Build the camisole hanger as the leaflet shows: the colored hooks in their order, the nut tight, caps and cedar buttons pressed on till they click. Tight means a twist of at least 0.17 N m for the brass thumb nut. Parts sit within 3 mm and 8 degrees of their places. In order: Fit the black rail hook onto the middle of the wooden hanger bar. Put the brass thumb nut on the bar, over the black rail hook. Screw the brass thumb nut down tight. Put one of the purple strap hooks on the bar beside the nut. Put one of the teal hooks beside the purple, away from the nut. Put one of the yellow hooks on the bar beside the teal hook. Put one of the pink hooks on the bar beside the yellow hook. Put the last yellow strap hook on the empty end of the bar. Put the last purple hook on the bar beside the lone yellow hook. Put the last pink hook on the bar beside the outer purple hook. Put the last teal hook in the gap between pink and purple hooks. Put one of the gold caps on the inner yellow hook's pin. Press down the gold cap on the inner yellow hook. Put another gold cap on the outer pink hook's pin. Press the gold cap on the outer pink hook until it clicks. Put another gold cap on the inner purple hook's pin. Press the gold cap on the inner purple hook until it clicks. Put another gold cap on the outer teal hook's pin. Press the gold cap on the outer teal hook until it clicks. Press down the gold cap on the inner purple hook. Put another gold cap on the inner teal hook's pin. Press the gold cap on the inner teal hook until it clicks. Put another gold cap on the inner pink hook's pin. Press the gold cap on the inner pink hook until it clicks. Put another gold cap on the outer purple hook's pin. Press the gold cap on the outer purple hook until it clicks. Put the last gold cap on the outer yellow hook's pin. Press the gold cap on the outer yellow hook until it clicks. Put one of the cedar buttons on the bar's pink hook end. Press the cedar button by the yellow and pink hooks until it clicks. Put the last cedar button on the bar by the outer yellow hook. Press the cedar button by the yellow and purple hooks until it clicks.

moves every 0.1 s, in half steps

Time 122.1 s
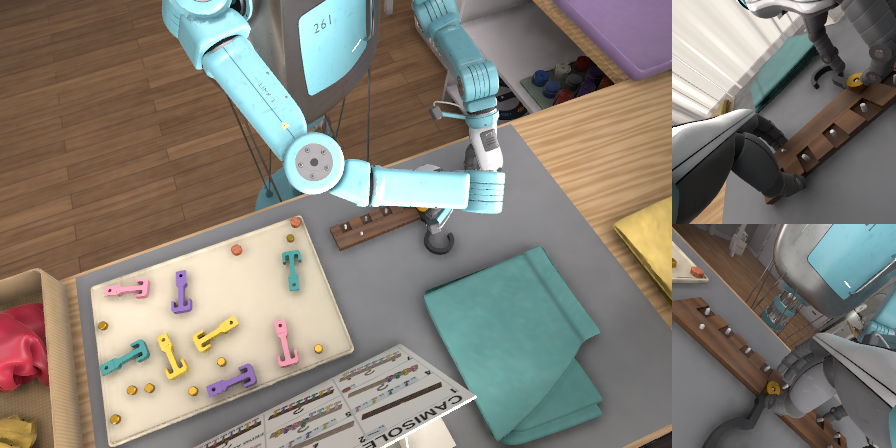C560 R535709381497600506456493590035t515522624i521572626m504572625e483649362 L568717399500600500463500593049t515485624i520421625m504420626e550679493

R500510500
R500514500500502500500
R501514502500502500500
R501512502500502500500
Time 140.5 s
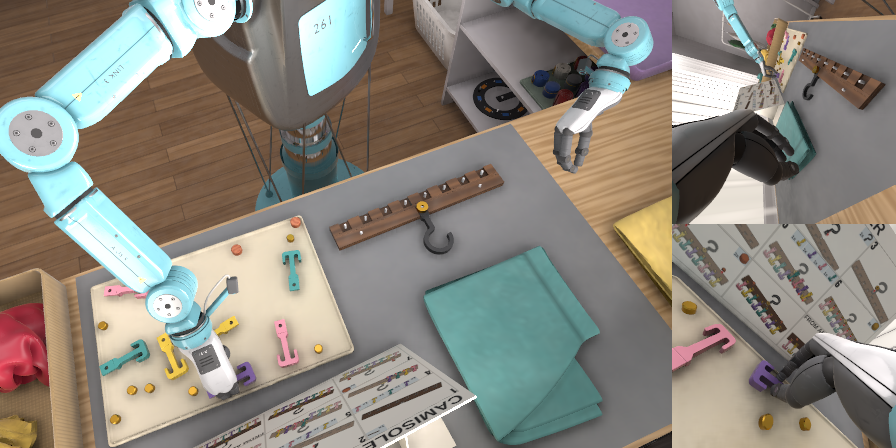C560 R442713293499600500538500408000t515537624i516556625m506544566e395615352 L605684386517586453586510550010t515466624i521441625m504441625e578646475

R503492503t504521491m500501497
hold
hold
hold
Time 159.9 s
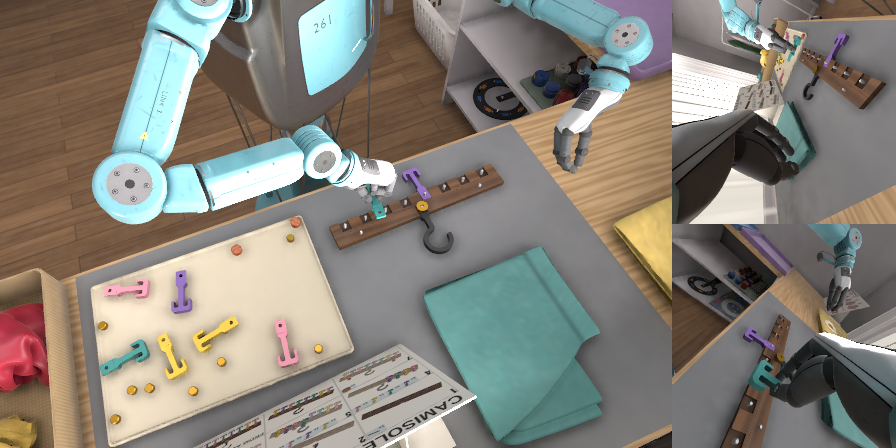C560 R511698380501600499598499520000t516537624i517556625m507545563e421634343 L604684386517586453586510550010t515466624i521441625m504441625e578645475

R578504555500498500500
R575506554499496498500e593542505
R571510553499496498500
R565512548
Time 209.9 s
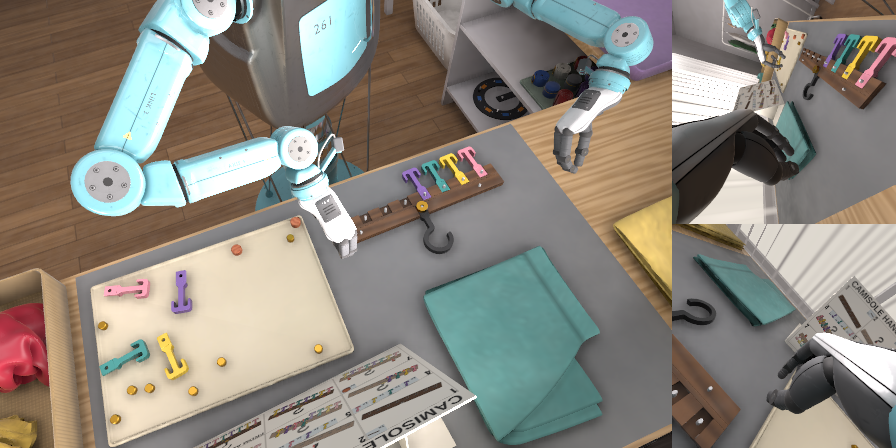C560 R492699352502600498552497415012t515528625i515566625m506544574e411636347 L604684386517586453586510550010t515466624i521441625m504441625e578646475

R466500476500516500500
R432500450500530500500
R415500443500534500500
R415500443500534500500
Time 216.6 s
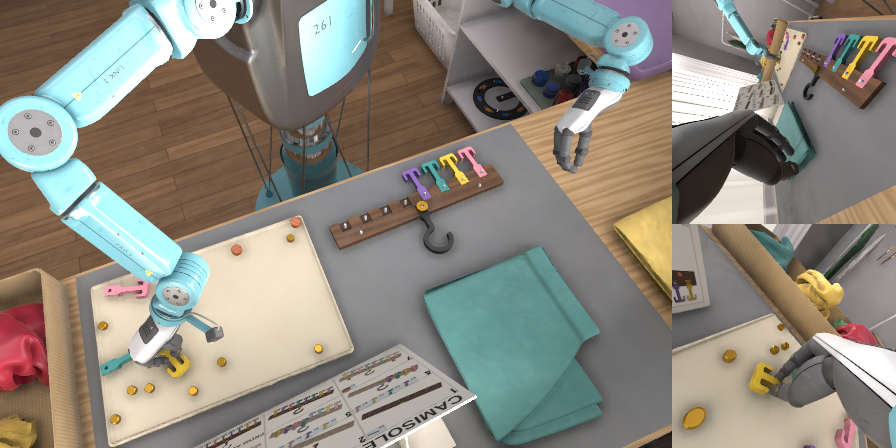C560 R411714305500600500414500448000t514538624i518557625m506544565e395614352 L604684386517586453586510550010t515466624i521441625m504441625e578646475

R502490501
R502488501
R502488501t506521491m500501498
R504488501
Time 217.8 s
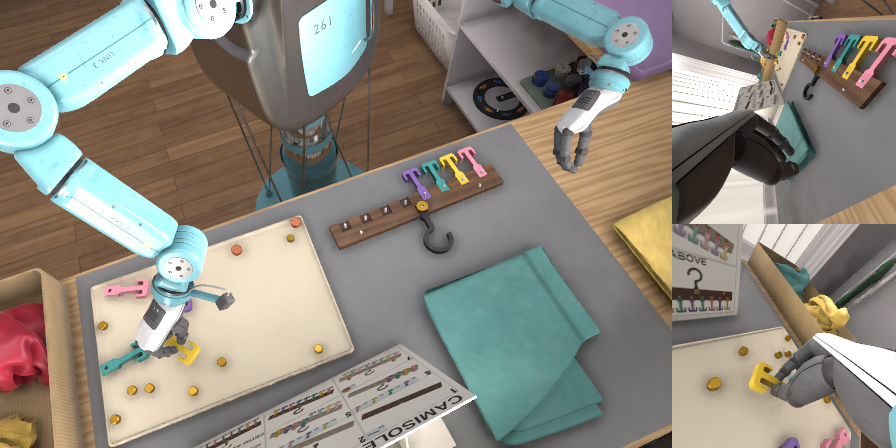C560 R417706308500600500431500427000t515538624i518557625m506545562e392606355 L604684386517586453586510550010t515466624i521441625m504441625e578646475

R521488515500464500500
R525486516500462500500
R528486517500462500500
R530486519500462500500
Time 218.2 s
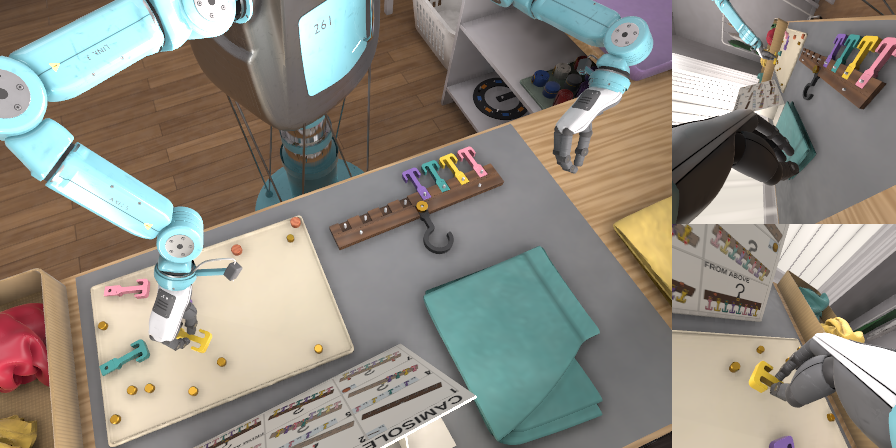C560 R423703312499600499454499411000t516538624i518557625m506545562e390603357 L604684386517586453586510550010t515466624i521441625m504441625e578646475

R533488522498462501500
R536490523498462501500
R536490525500462500500
R539490528500462500500
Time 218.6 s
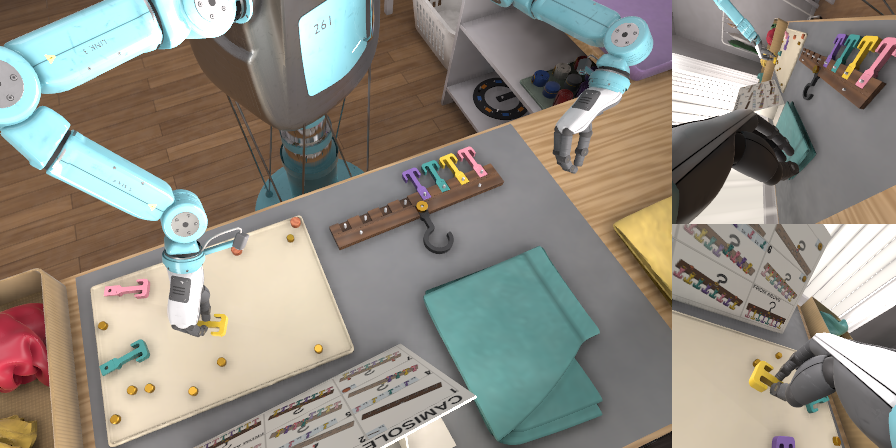C560 R431701317499600499481498402000t516538624i518557625m506545562e389599358 L604684386517586453586510550010t515466624i521441625m504441625e578646475

R540490532500462500500
R541492534500462500500t506521491
R543492536499462498500
R546494537499462498500
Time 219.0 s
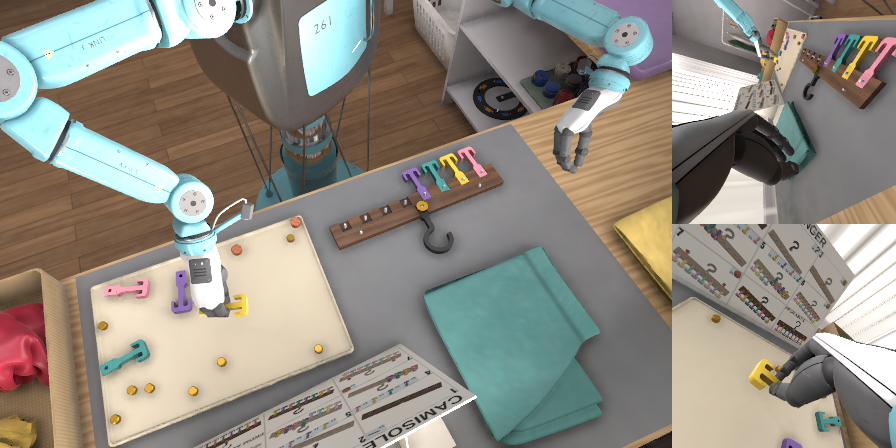C560 R440699324500600498509498400000t518538624i518557625m506545562e389598359 L604684386517586453586510550010t515466624i521441625m504441625e578646475

R546494539500462500500
R547496541500462500500
R545498541500462500500
R545498543500462500500
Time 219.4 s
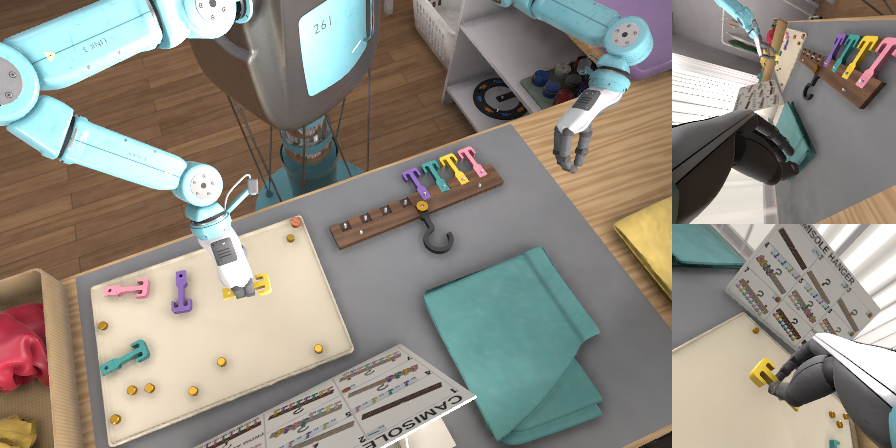C560 R450698333500600497537498407000t519538624i518557625m506545562e389598359 L604684386517586453586510550010t515466624i521441625m504441625e578646475

R548498545499462498500
R536498533499472498500
R517500516500486500500
hold
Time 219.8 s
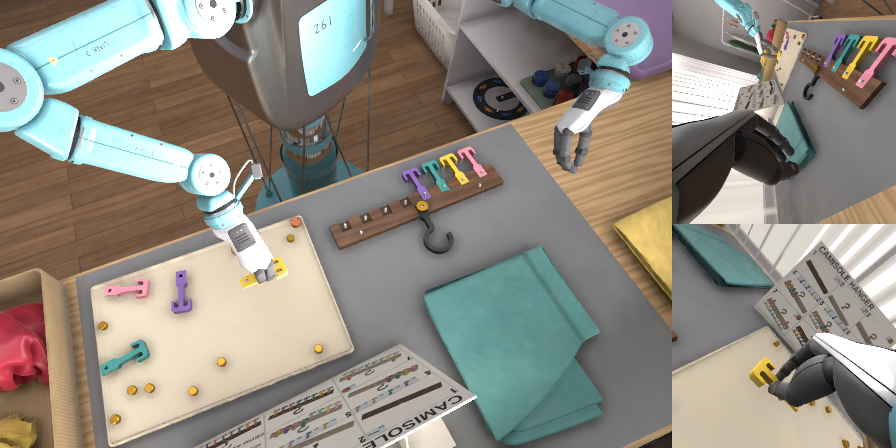C560 R456698339501600497552497415000t519538624i518557625m506545562e390600358 L604684386517586453586510550010t515466624i521441625m504441625e578646475

hold
Rt501521491
R509500510500492500500
R527500530500476500500
R542502544500466500500
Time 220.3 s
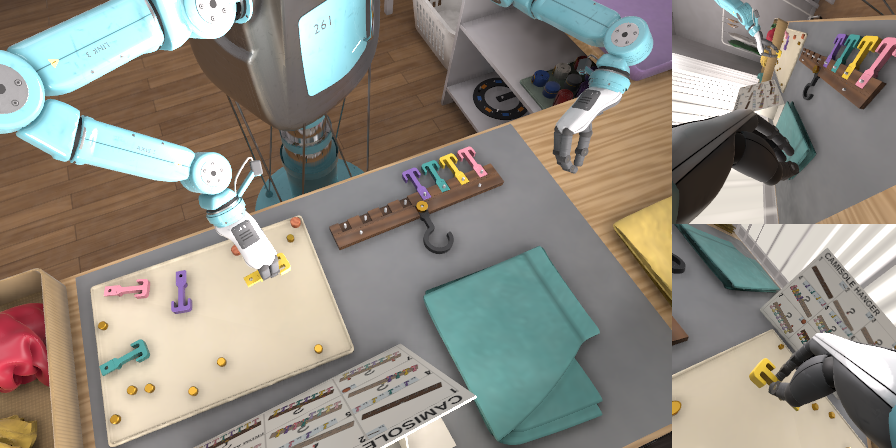C560 R459698341501600497558497419000t518538624i518557625m506545562e390601357 L604684386517586453586510550010t515466624i521441625m504441625e578646475

R545502550500462500500
R543504550499462498500
R540504547499462498500
R540506545500462500500
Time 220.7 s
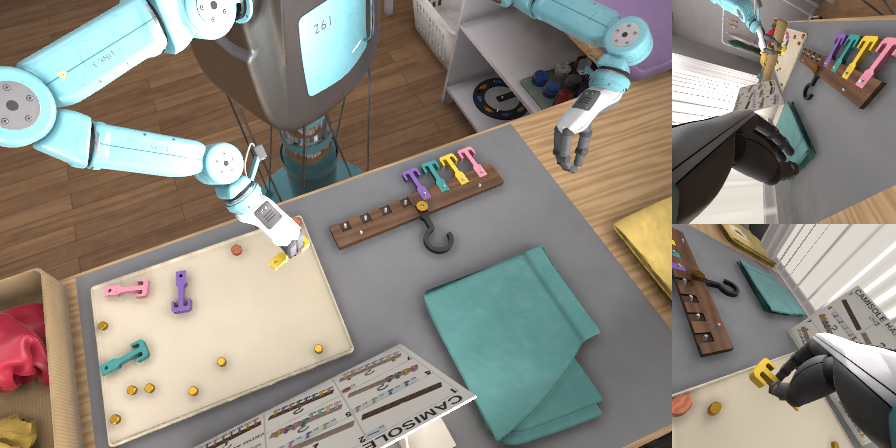C560 R468699352502600497579496438000t518538624i518557625m506545562e392605355 L604684386517586453586510550010t515466624i521441625m504441625e578646475

R540506545500462500500
R536508546499462498500
R533508545501462498500
R530510541502462499500
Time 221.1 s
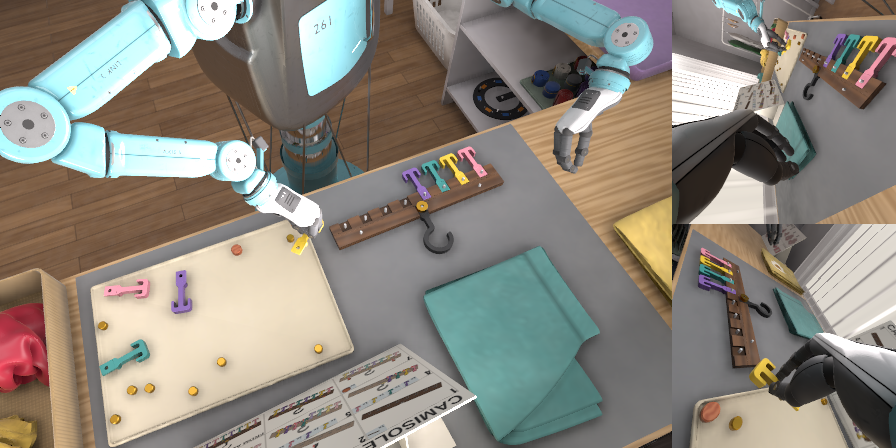C560 R476700361503600498593496463000t518538624i518557625m506545562e394612353 L604684386517586453586510550010t515466624i521441625m504441625e578646475

R530510539500462500500
R529510538499462498500
R526512534499462498500
R523512531500462500500
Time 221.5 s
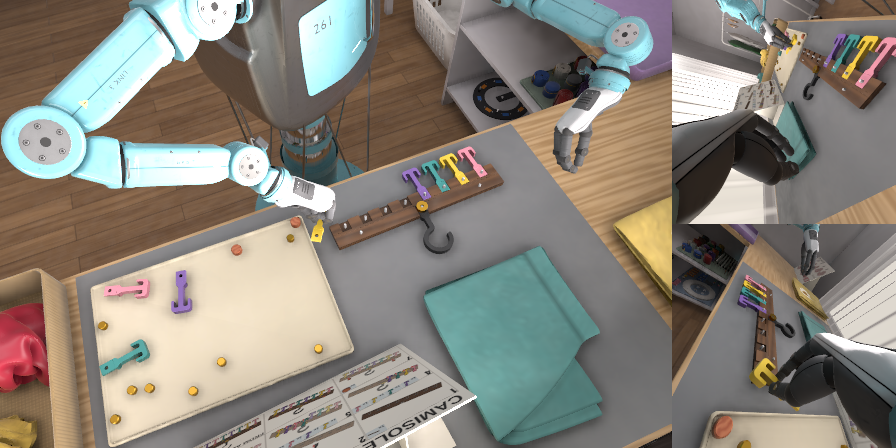C560 R481702369504600498599495487000t518538624i518557625m506545562e396619352 L604684386517586453586510550010t515466624i521441625m504441625e578646475

R521510530500462500500
R518510528500462500500
R516512527500464500500
R514512521499468498500
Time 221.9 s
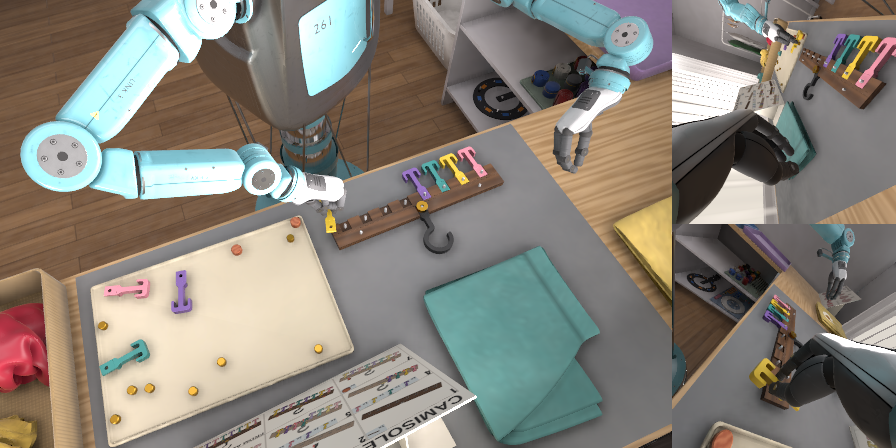C560 R486705376505600500598496518000t518538624i518557625m506545562e400625350 L604684386517586453586510550010t515466624i521441625m504441625e578646475

R514512519499470498500
R511512518500476500500
R508512514500482500500
R507512510500486500500
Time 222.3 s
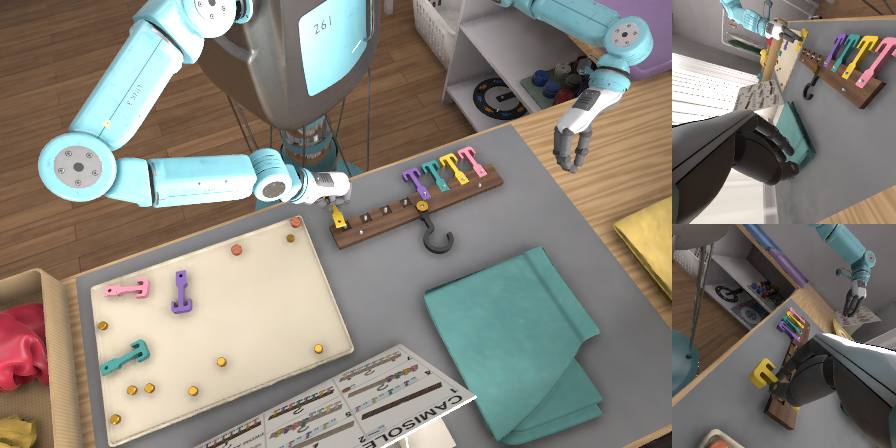C560 R489708379505600500594495535000t518538624i518557625m506545562e403629349 L604684386517586453586510550010t515466624i521441625m504441625e578646475

R507512510
R504512507500496500500
R502512506
R502512506
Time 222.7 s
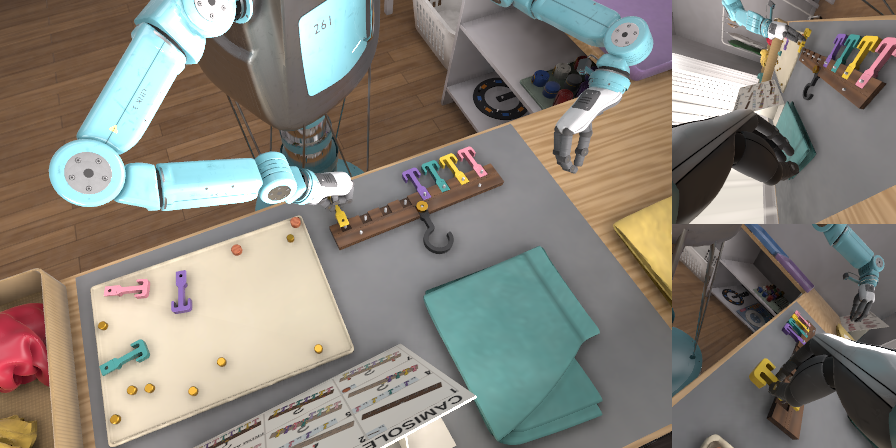C560 R490710381505600501592495539000t518538624i518557625m506545562e405632349 L604684386517586453586510550010t515466624i521441625m504441625e578646475

R503510503
R502508501t501521492i503477489
R500508500
R500506500
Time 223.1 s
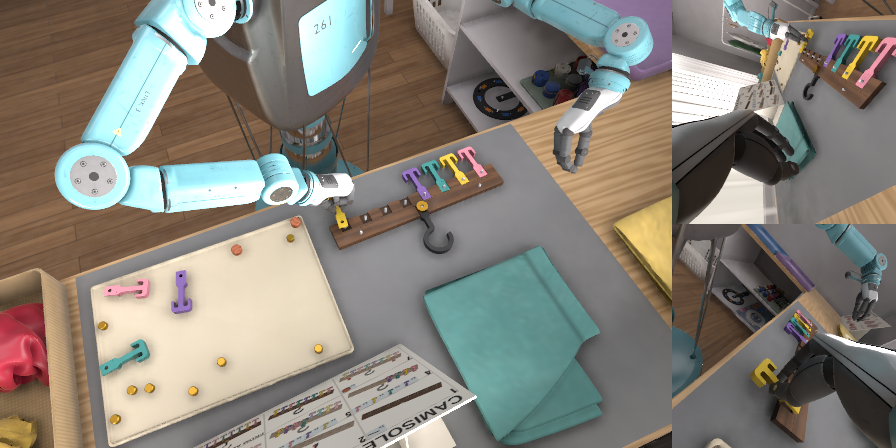C560 R490712381505600501592495539000t518538624i516556625m506545562e405633349 L604684386517586453586510550010t515466624i521441625m504441625e578646475

hold
hold
hold
R500502500501492502500
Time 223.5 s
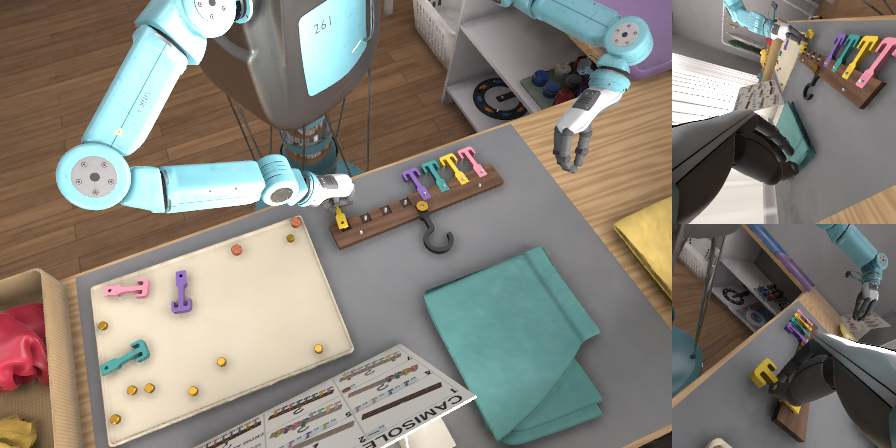C560 R490713382505600501592495540000t518538624i516556625m506545562e405634349 L604684386517586453586510550010t515466624i521441625m504441625e578646475

R500504500501486502500
R502504499501482504500
R501502498499484504500t500521491
R500500500501490502500
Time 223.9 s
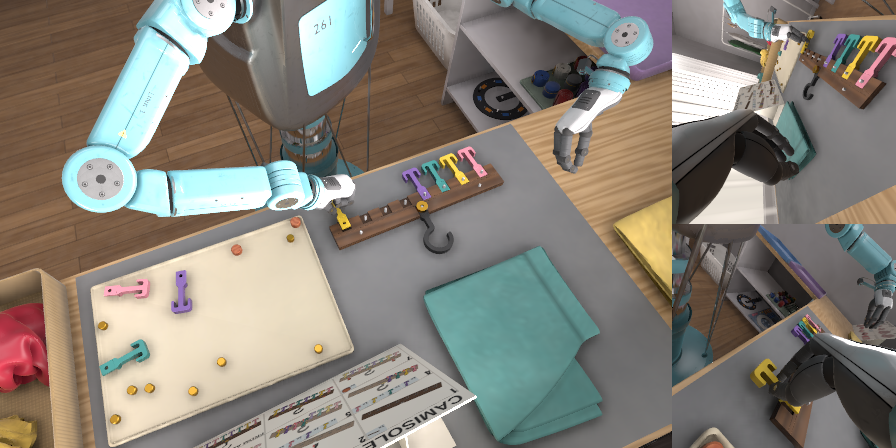C560 R490713381503600501587497550000t517538624i516556625m506545562e408634348 L604684386517586453586510550010t515466624i521441625m504441625e578646475

R500500500500496500500
hold
hold
R502500499502504499500
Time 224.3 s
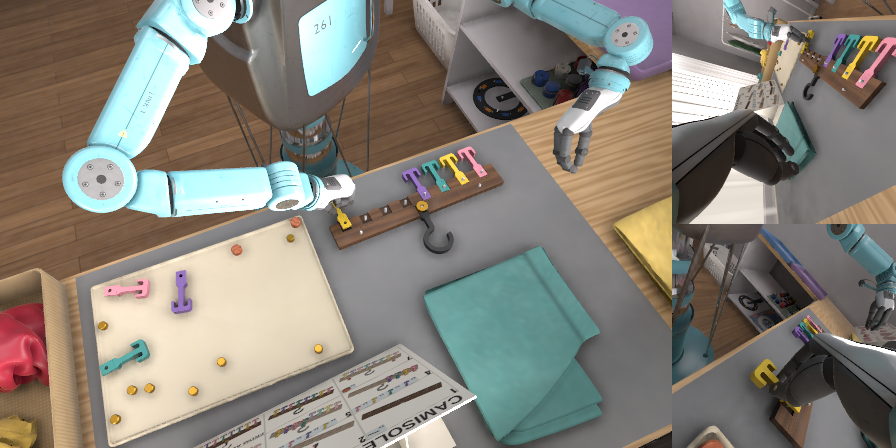C560 R490713381503600502586497550000t517538624i516556625m506545562e408634348 L604684386517586453586510550010t515466624i521441625m504441625e578646475

R502500499502506499500
R500502500
R500504500500502500500
R500506500
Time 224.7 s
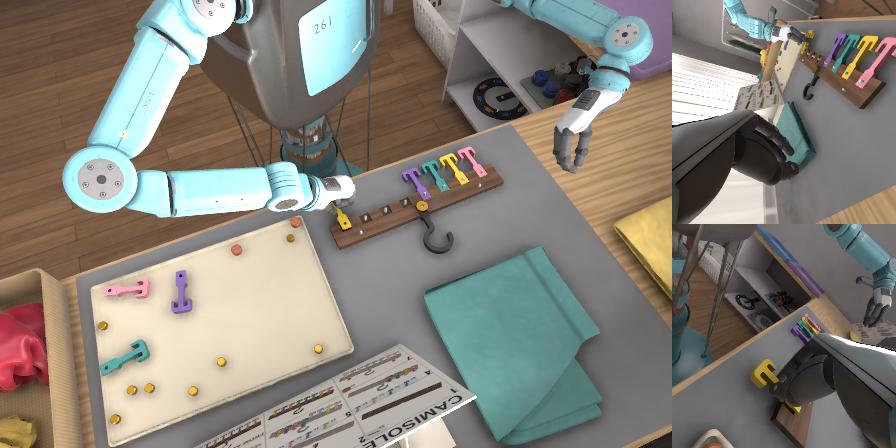C560 R490714381503600502588496548000t517538624i516556625m506545562e408634348 L604684386517586453586510550010t515466624i521441625m504441625e578646475

R500506500e505498496
hold
hold
hold
R500502500t499521491
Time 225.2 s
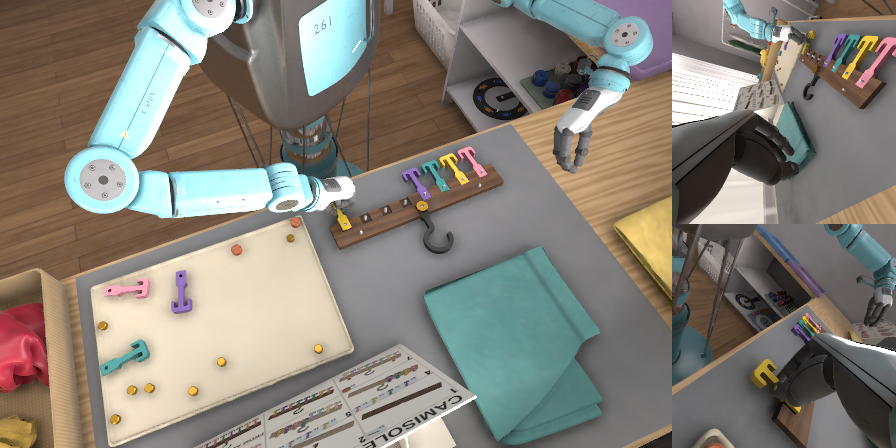C560 R490715381503600502588496548000t517538624i516556625m506545562e408634348 L604684386517586453586510550010t515466624i521441625m504441625e578646475

R500506500502500499500
R500508500
R500508500
R500506500
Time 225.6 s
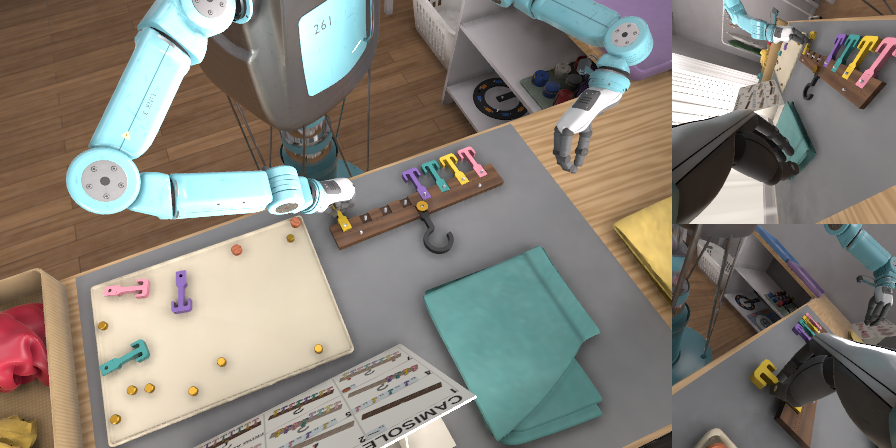C560 R490716381503600503588496548000t516538624i516556625m506545562e409635348 L604684386517586453586510550010t515466624i521441625m504441625e578646475

R500506500
hold
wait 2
Rt500511496i502488495
Rt501500500i500499500
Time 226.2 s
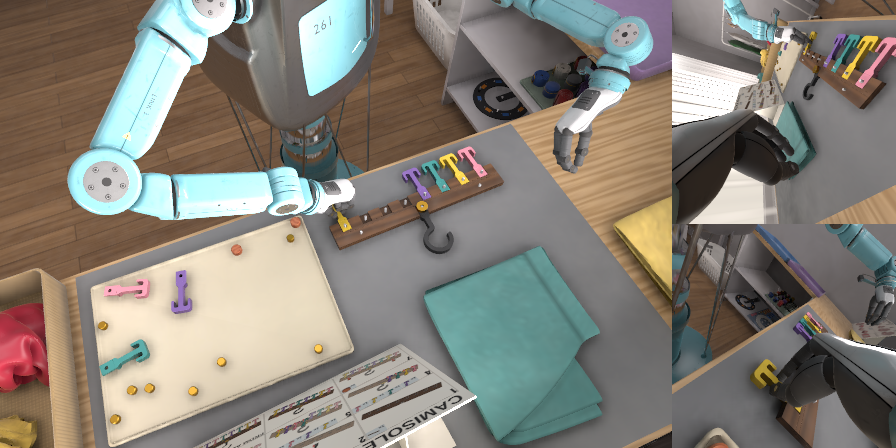C560 R490717381503600503588496548000t516537624i516557625m506545562e409635348 L604684386517586453586510550010t515466624i521441625m504441625e578646475

Rt500499500i500501500
Rt500499500i500502500
Rt500499500i500502500
Rt500498500i500502500
Rt499492500i499507500m500499504
Rt499493500i499506500
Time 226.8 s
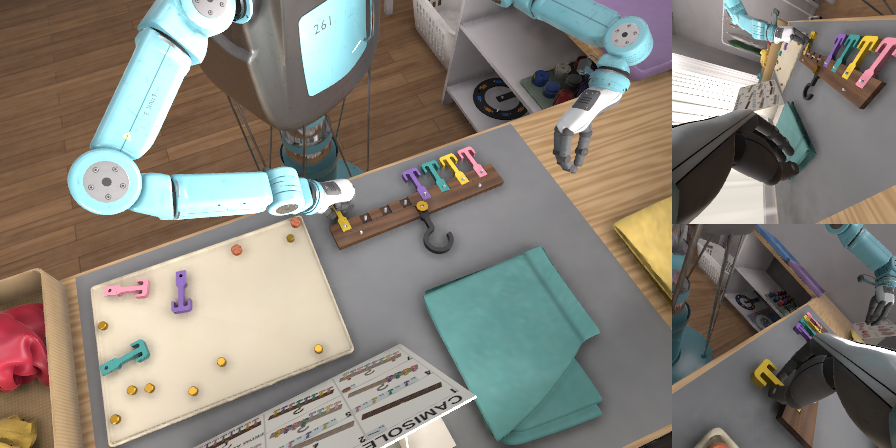C560 R490717381503600503588496548005t516533625i516561625m506545563e409635348 L604684386517586453586510550010t515466624i521441625m504441625e578646475

Rt499495500i499504500m500499508
Ri500501500m500500504
hold
Rm500500502
hold
Rm500500502
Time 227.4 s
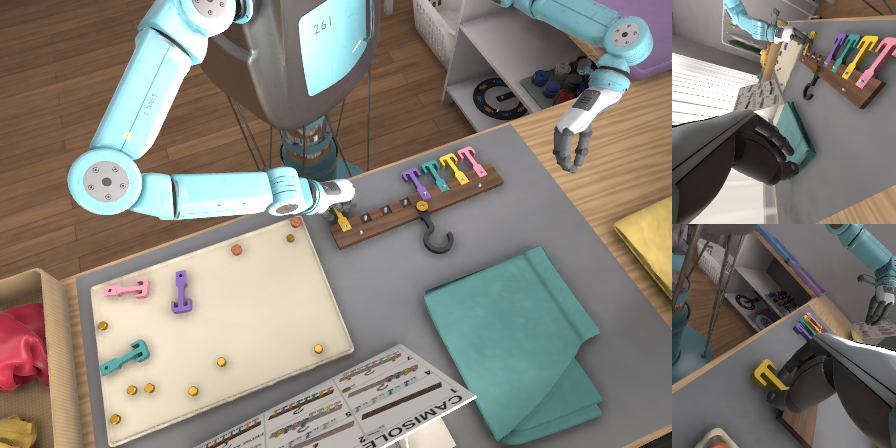C560 R490717381503600503588496548012t515528624i515565625m506544570e409635348 L604684386517586453586510550010t515466624i521441625m504441625e578646475

Rm500500502
Rm500500502
R500496500m500500502
R500492500m500500502
R499490498
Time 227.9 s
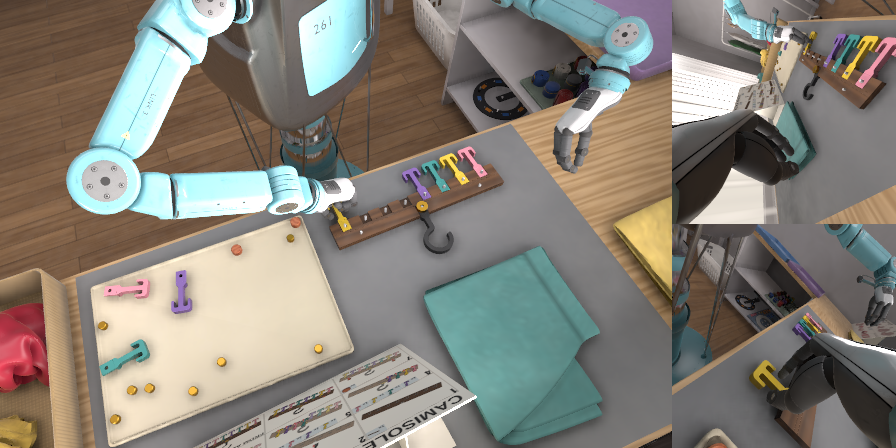C560 R490716381503600503588496548012t515528625i515565625m507543573e409635348 L604684386517586453586510550010t515466624i521441625m504441625e578646475

R499490496
R499490496
R497490497501502502500
R496488495501504502500
